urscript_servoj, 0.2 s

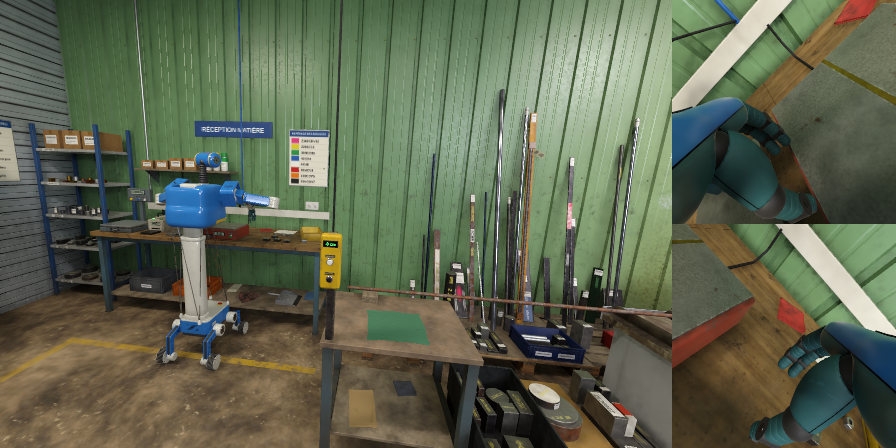R joints 29 78 -40 141 -138 73 -114, 449 -219 182, 0 0 -100, 100 9 0, 65, tips 15 6 125, 22 87 125, 4 87 125. L joints 33 71 -46 142 36 -81 74, 444 194 171, 0 0 -100, -100 1 0, 61, tips 15 -9 124, 21 -85 126, 4 -85 125. Torso joints 721. Base. Camera -2023 -1334 653, 98 12 -18, 13 -99 4
servoj([0.5134, 1.3595, -0.6986, 2.4593, -2.4091, 1.2665, -1.9876]) # right
rq_move(82) # right
set_thumb([0.015, 0.006, 0.125]) # right
set_index([0.022, 0.087, 0.125]) # right
set_middle([0.004, 0.087, 0.125]) # right
servoj([0.5756, 1.2421, -0.7983, 2.4770, 0.6206, -1.4168, 1.2911]) # left
rq_move(94) # left
set_thumb([0.015, -0.009, 0.124]) # left
set_index([0.021, -0.085, 0.126]) # left
set_middle([0.004, -0.085, 0.125]) # left
set_torso([0.721])
set_base([0.000, 0.000, 0.0000])

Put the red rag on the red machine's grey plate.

servoj([0.5156, 1.3563, -0.7002, 2.4553, -2.4090, 1.2666, -1.9898]) # right
set_thumb([0.015, 0.005, 0.125]) # right
set_index([0.022, 0.086, 0.125]) # right
set_middle([0.004, 0.086, 0.125]) # right
servoj([0.5762, 1.2412, -0.7986, 2.4752, 0.6209, -1.4164, 1.2904]) # left
